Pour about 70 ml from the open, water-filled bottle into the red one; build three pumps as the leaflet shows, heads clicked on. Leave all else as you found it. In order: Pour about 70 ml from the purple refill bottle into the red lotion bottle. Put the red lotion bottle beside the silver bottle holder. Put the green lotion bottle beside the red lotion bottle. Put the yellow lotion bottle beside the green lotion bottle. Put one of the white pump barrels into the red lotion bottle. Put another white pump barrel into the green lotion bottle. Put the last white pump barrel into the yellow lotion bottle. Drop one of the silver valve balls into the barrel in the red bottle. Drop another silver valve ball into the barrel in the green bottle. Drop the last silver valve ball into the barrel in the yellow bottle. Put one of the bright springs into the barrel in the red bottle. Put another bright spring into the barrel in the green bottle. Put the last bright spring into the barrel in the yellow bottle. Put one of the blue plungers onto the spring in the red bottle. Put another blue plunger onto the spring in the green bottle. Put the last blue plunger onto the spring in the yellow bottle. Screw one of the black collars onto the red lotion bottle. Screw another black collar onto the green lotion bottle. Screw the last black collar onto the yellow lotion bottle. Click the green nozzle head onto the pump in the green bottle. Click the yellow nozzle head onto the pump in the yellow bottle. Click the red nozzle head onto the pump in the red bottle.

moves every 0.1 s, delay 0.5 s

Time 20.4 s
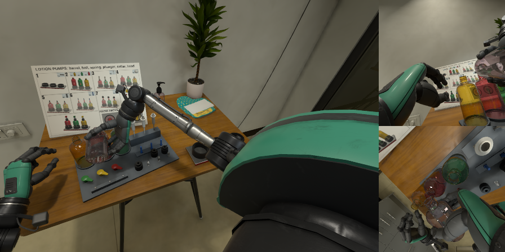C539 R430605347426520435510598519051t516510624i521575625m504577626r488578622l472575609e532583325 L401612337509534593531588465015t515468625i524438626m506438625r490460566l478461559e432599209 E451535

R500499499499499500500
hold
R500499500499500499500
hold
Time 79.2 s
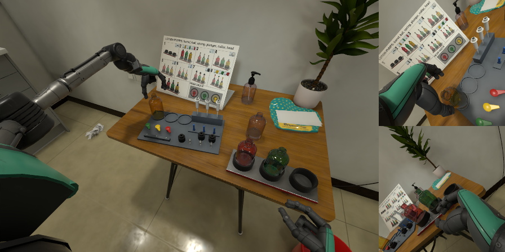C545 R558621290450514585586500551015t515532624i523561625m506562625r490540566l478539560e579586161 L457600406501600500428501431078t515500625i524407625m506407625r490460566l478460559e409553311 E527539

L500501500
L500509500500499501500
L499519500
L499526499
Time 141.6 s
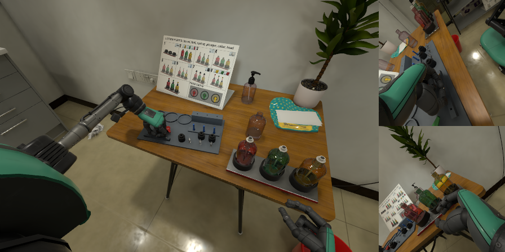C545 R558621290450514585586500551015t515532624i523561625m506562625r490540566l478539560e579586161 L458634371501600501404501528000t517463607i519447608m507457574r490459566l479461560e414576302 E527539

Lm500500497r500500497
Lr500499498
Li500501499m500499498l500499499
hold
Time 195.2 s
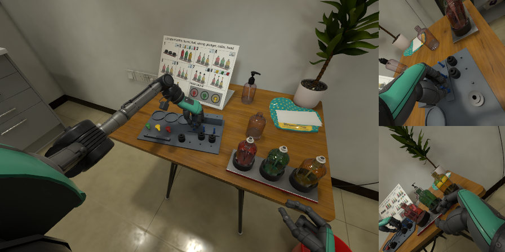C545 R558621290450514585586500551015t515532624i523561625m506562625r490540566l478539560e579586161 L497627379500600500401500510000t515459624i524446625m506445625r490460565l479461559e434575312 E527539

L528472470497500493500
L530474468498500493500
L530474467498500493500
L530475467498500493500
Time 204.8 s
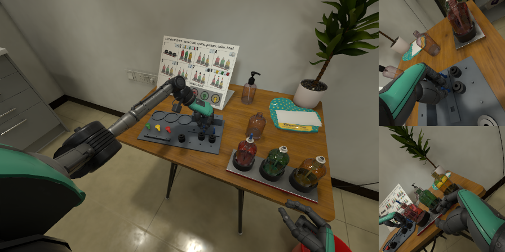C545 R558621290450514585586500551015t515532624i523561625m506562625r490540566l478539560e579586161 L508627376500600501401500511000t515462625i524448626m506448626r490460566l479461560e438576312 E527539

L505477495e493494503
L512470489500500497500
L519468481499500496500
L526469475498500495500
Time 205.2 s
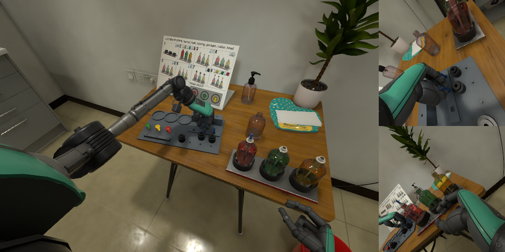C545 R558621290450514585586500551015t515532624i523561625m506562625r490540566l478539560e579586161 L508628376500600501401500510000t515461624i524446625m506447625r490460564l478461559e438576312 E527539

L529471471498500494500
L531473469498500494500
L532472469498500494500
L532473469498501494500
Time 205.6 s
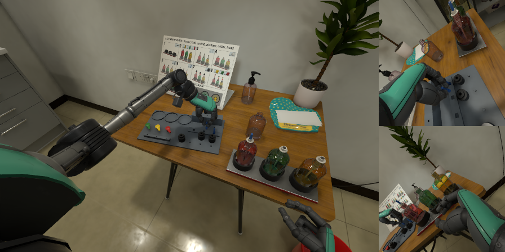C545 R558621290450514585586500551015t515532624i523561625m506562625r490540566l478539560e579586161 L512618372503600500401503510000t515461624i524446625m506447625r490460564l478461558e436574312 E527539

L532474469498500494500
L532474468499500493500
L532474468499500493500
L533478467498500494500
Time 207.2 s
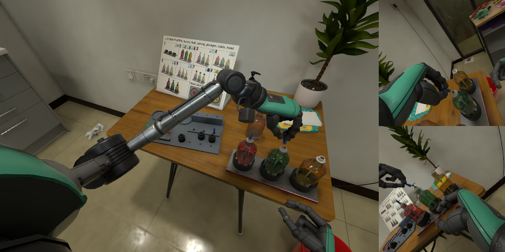C545 R558621290450514585586500551015t515532624i523561625m506562625r490540566l478539560e579586161 L559588326531595494406532509000t515461624i524446625m506447625r490460564l478461558e448583308 E527539

L501504499505499500500
L501505499504499500500
L500505500
L499504500
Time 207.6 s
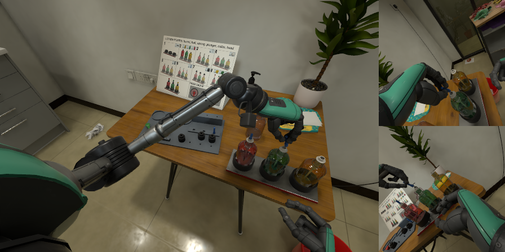C545 R558621290450514585586500551015t515532624i523561625m506562625r490540566l478539560e579586161 L560590325532594494406533509000t515461624i524446625m506447625r490460564l478461558e449584307 E527539

L498502500
L497501500
L498501500501500501500
L501501500501500505500
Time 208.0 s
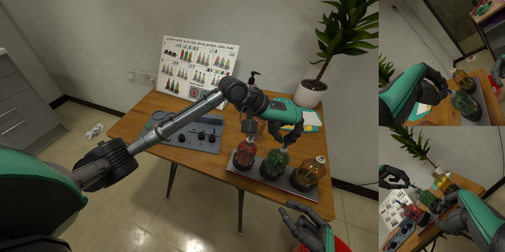C545 R558621290450514585586500551015t515532624i523561625m506562625r490540566l478539560e579586161 L560591325532595499406532509000t515461624i524446625m506447625r490460564l478461558e448584306 E527539

L505500500501500510500
L507499500501500512500
L507499499501500513500
L506500499502500513500
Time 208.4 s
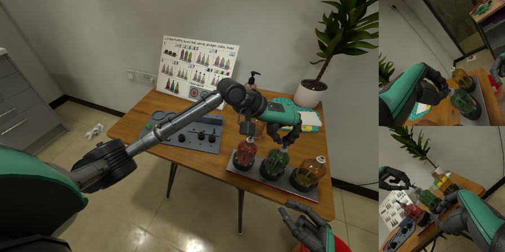C545 R558621290450514585586500551015t515532624i523561625m506562625r490540566l478539560e579586161 L559592325532595499406532509000t515461624i524446625m506447625r490460564l478461558e447585306 E527539

L505500499502500512500
L503503500501500508500
L501505500
L500506500
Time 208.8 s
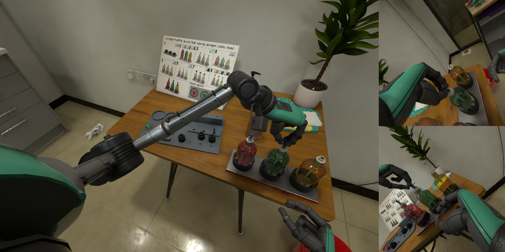C545 R558621290450514585586500551015t515532624i523561625m506562625r490540566l478539560e579586161 L561593325519598500402519510000t515461624i524446625m506447625r490460564l478461558e452581309 E527539

L500505500
hold
hold
L500500500
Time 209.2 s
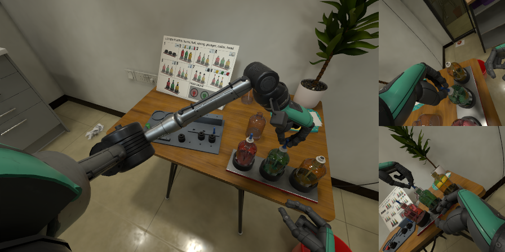C545 R558621290450514585586500551015t515532624i523561625m506562625r490540566l478539560e578586161 L562594325505600502401505510000t515461624i524446625m506447625r490460564l478461558e459576312 E527539

hold
hold
hold
hold
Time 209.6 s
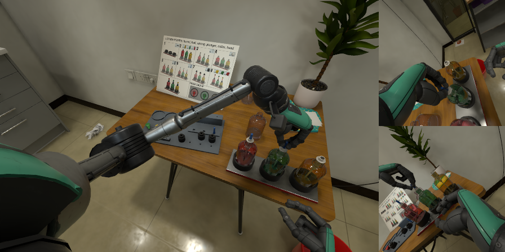C545 R558621290450514585586500551015t515532624i523561625m506562625r490540566l478539560e579586161 L562595325505600502401505510000t515461624i524446625m506447625r490460564l478461558e459577311 E527539

hold
hold
hold
Lt500503501i500497501m500496501
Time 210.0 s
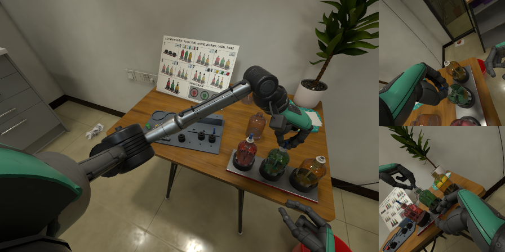C545 R558621290450514585586500551015t515532624i523561625m506562625r490540566l478539560e579586161 L562596325505600502401505510000t515461624i524446625m506447625r490460564l478461558e459577311 E527539

Lt500509501i500491501m500490501r500500501l501500501
Lt500512500i501488500m500488500r500500502
Lt500509500i500490500m500490500
Lm500494500
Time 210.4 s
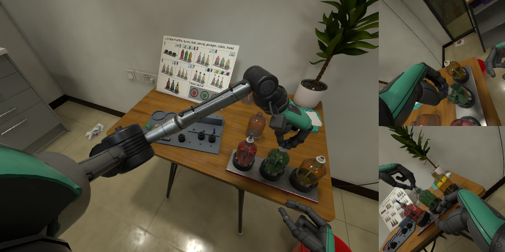C545 R558621290450514585586500551015t515532624i523561625m506562625r490540566l478539560e579586161 L562596325505600502401505510000t515461624i524446625m506447625r490460564l478461558e459577311 E527539

hold
hold
hold
hold
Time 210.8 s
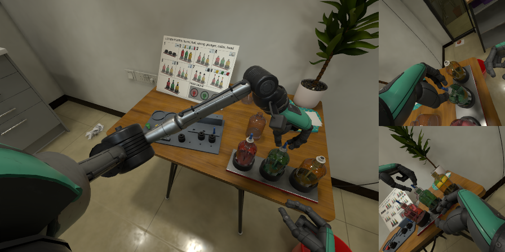C545 R558621290450514585586500551015t515532624i523561625m506562625r490540566l478539560e579586161 L562596325505600502401505510019t515471624i524437625m506437625r490460566l479461559e459577311 E527539

L499497500t500496500i500504500m500503500
L498487502t500497500i500502500m500501500r500500499
L495478505i500502500m500501500l500500499
L489479512t500499500i500502500m500501500r499500500l500501500
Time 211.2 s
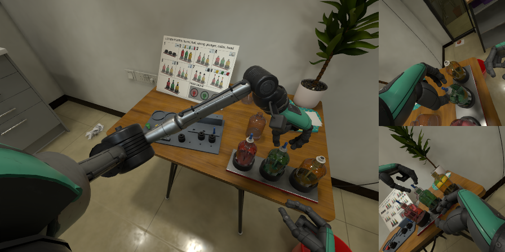C545 R558621290450514585586500551015t515532624i523561625m506562625r490540566l478539560e579586161 L562596325505600502401505510026t515474624i524433626m506433625r490460566l479461559e459577311 E527539

L481486520t500499500
L474495529499500501500i500501500m500502500r500500501l500500501
L469503534
L467512537499500501500
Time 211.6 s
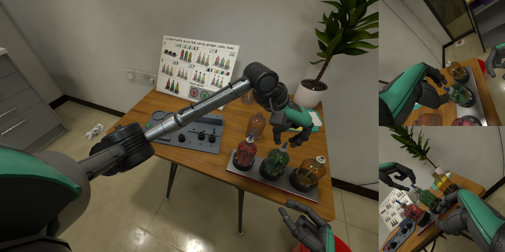C545 R558621290450514585586500551015t515532624i523561625m506562625r490540566l478539560e579586161 L561592326505600502401505510021t515471625i524436626m506434625r490460566l479461559e459577311 E527539

L466520537
L468526536500500501500
L469528534500500501500
L469531533500500502500
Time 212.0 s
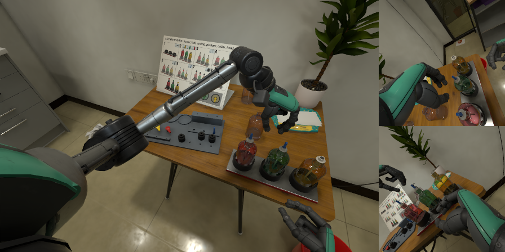C545 R558621290450514585586500551015t515532624i523561625m506562625r490540566l478539560e579586161 L555588333505600502401505510019t515470625i524437626m506435625r490460566l479461559e455574314 E527539

L469530534
L469531534500500501500
L470530532500500501500
L474526528500500501500
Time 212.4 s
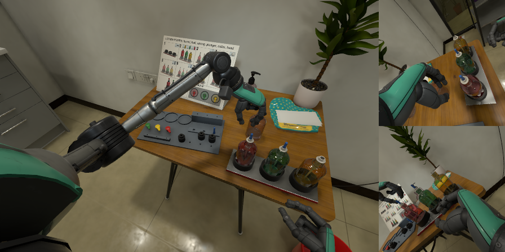C545 R558621290450514585586500551015t515532624i523561625m506562625r490540566l478539560e579586161 L540597350504600501401503510018t515470625i524437626m506436625r490460566l479461560e447574314 E527539

L479521523
L486518516
L493516509500500501500
L497510503
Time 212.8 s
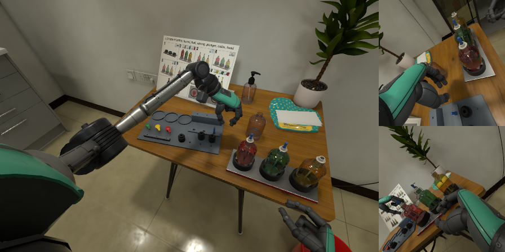C545 R558621290450514585586500551015t515532624i523561625m506562625r490540566l478539560e579586161 L527610364502600500401502510018t515470625i524437626m506436625r490460566l479461560e442575313 E527539

hold
hold
L500501500
L500508499
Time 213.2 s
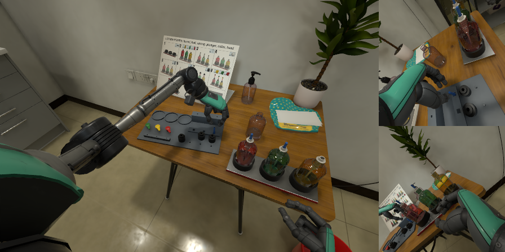C545 R558621290450514585586500551015t515532624i523561625m506562625r490540566l478539560e579586161 L519619372501600500401501510018t515470625i524437626m506436625r490460566l479461560e442574314 E527539

L501515499501500500500
L500517499
L500513499
L500507499
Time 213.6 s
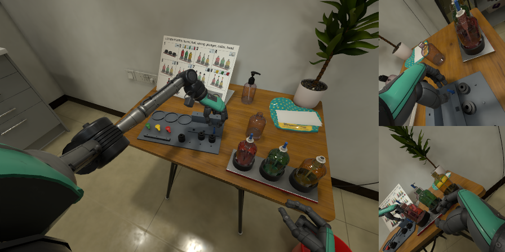C545 R558621290450514585586500551015t515532624i523561625m506562625r490540566l478539560e579586161 L519620373500600500401501511018t515470625i524437626m506436625r490460566l479461560e443574314 E527539

hold
hold
Lt500497500i500504500m500503500
L500500500t500495500i500507500m500505500
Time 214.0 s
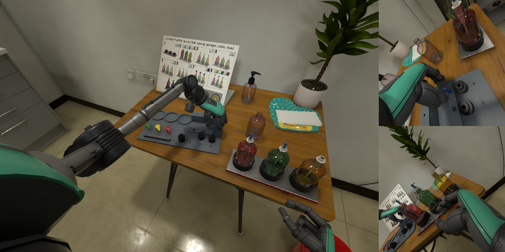C545 R558621290450514585586500551015t515532624i523561625m506562625r490540566l478539560e579586161 L519626373500600501401500511018t515470625i524437626m506436625r490460566l479461560e444576313 E527539

Lt500495500m500505500
Lt500495500i499507499m500505500
Lt500495500i500507500m500505500
Lt500495500m500505500
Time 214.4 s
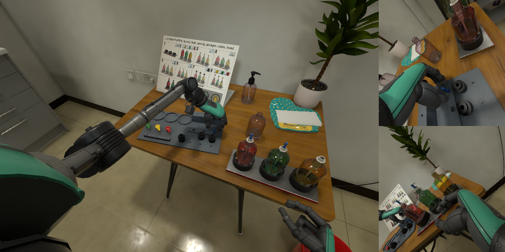C545 R558621290450514585586500551015t515532624i523561625m506562625r490540566l478539560e579586161 L519627372500600501401500511018t515470625i524437626m506436625r490460566l479461560e444576312 E527539

Lt500495500m500505500
Lt500498500i499504499m500501500
Lt500499499m500500499r500500499l500500499
hold
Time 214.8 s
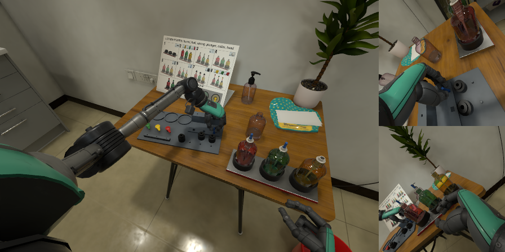C545 R558621290450514585586500551015t515532624i523561625m506562625r490540566l478539560e579586161 L519627372500600501401500511005t515464625i524446626m506443625r490460566l479461560e444576312 E527539

Lr500500498
L500498500l500500499
L503489497e496495503
L507479494500501499500
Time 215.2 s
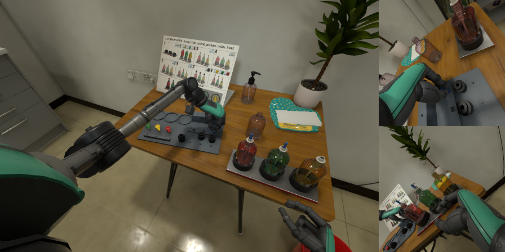C545 R558621290450514585586500551015t515532624i523561625m506562625r490540566l478539560e579586161 L519627372501600501401500511000t515461625i524450626m506446626r490460566l479461560e444576312 E527539

L514475488499502497500
L520477481499502496500
L528476474499502496500
L532475471498503495500
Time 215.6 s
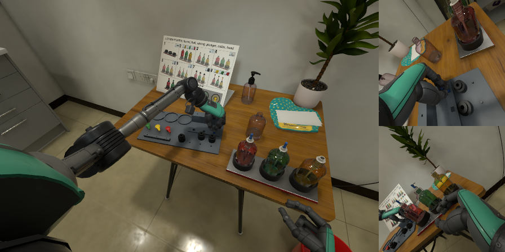C545 R558621290450514585586500551015t515532624i523561625m506562625r490540566l478539560e579586161 L519627372500600501401500511000t515461624i524451625m506446625r490460564l478461558e444576312 E527539

L533474469498503495500
L533474469498503495500
L534474469498503495500
L534474470498503495500
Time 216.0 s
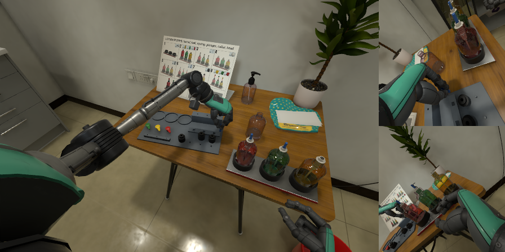C545 R558621290450514585586500551015t515532624i523561625m506562625r490540566l478539560e579586161 L526617366504600500401504513000t515461624i524451625m506446625r490460564l478461558e442575313 E527539

L534474469498503494500
L533474469498503494500
L533476469498503495500
L535478468498503495500
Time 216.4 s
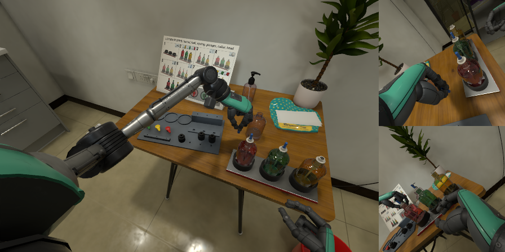C545 R558621290450514585586500551015t515532624i523561625m506562625r490540566l478539560e579586161 L539606354511599498402511517000t515461624i524451625m506446625r490460564l478461558e445577312 E527539

L536482467498503494500
L537486467498503494500
L536491468498502495500
L534494469499502495500e518497498
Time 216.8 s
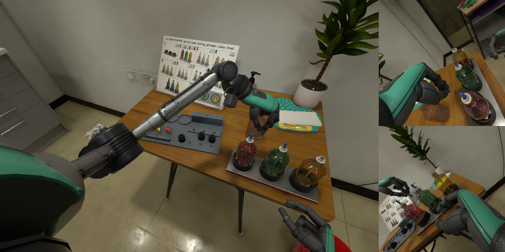C545 R558621290450514585586500551015t515532624i523561625m506562625r490540566l478539560e579586161 L554596341519598494404519520000t515461624i524451625m506446625r490460564l478461558e452577312 E527539

L528496474499502496500e511493502
L521498481499501497500e509495501
L513503488499501498500
L508508492
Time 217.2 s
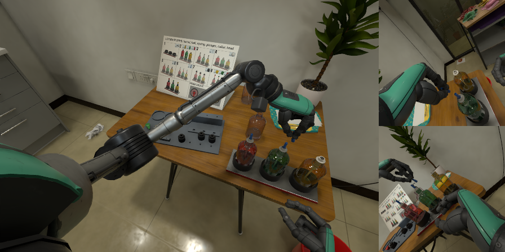C545 R558621290450514585586500551015t515532624i523561625m506562625r490540566l478539560e579586161 L569589327526596490407527524000t515461624i524451625m506446625r490460564l478461558e461578310 E527539

L503506496
L501503499500500499500
hold
hold
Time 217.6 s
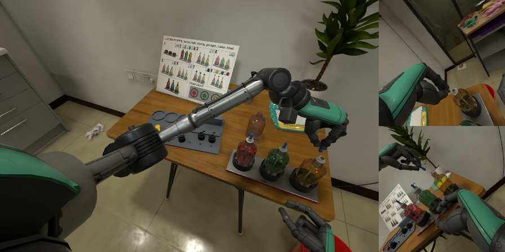C545 R558621290450514585586500551015t515532624i523561625m506562625r490540566l478539560e579586161 L580587317530595489409532525000t515461624i524451625m506445625r490460564l478461558e467576310 E527539

L501501500
L502504500500499500500
L501505499
L500505500
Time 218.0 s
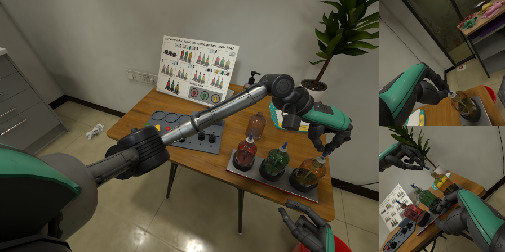C545 R558621290450514585586500551015t515532624i523561625m506562625r490540566l478539560e579586161 L581590316531594488409533526000t515461624i524451625m506445625r490460564l478461558e468577309 E527539

L499503500
L498502500
L497501500
L498501501500500501500
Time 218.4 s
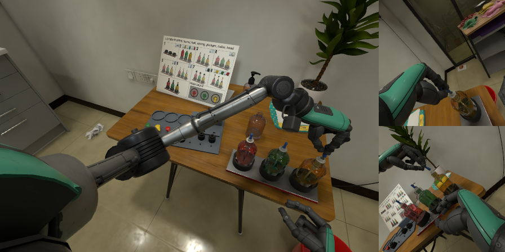C545 R558621290450514585586500551015t515532624i523561625m506562625r490540566l478539560e579586161 L582591316531594488409533525000t515461624i524451625m506445625r490460564l478461558e469577308 E527539

L501501500501500506500
L505500499503500510500
L507499498504500512500
L506500498504500513500
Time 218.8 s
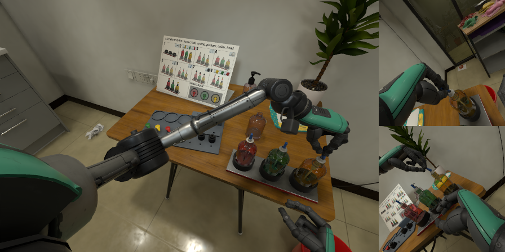C545 R558621290450514585586500551015t515532624i523561625m506562625r490540566l478539560e579586161 L581592316531594488409533525000t515461624i524451625m506446625r490460564l478461558e468578308 E527539

L505500499503500513500
L505500499503500511500
L503502499502500507500
L501505499
